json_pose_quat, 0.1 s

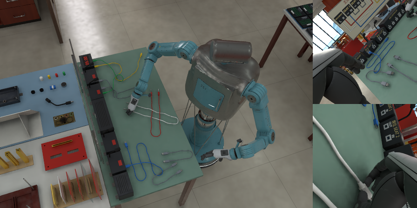R 430 -408 -2, 16 -31 -94, 92 38 4, 3, tips 17 33 106, 18 59 108, 6 43 74. L 421 255 183, 19 -23 -96, -61 73 -29, 96, tips 15 12 123, 21 -106 124, 4 -106 125. Base. Camera 1186 391 1795, -44 -32 -84, -65 76 4
{"right": {"position": [0.430, -0.408, -0.002], "rotation": [0.156, 0.549, 0.817, -0.083], "gripper": 0.003, "thumb": [0.017, 0.033, 0.106], "index": [0.018, 0.059, 0.108], "middle": [0.006, 0.043, 0.074]}, "left": {"position": [0.421, 0.255, 0.183], "rotation": [0.051, -0.336, 0.930, -0.140], "gripper": 0.096, "thumb": [0.015, 0.012, 0.123], "index": [0.021, -0.106, 0.124], "middle": [0.004, -0.106, 0.125]}, "base": [0.000, 0.000, 0.000]}

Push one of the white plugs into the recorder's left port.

{"right": {"position": [0.429, -0.408, -0.004], "rotation": [0.154, 0.549, 0.817, -0.084], "gripper": 0.000, "thumb": [0.018, 0.040, 0.102], "index": [0.019, 0.053, 0.104], "middle": [0.006, 0.043, 0.071]}}
